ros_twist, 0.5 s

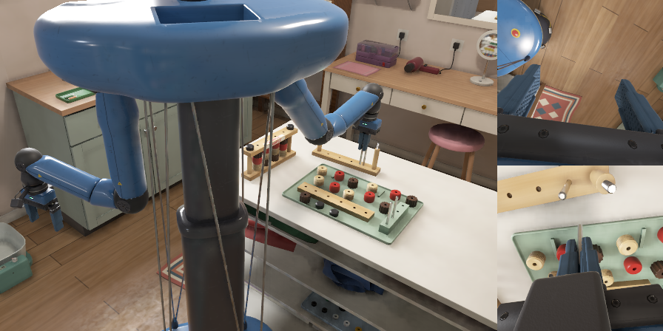R 350 -687 937, 0 1 -100, -77 -64 0, 7. L 220 472 882, 0 0 -100, 64 77 0, 94. Base. Camera -1007 152 1768, 82 -23 -52, -26 -97 2

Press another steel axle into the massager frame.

right_twist: {linear: {x: 0.136, y: -0.024, z: -0.038}, angular: {x: 0.00, y: 0.00, z: 0.00}}
right_gripper: {position: 0.000}
left_twist: {linear: {x: 0.000, y: 0.000, z: 0.000}, angular: {x: 0.00, y: 0.00, z: 0.00}}
left_gripper: {position: 0.094}
cmd_vel: {linear: {x: 0.000, y: 0.000}, angular: {z: 0.000}}
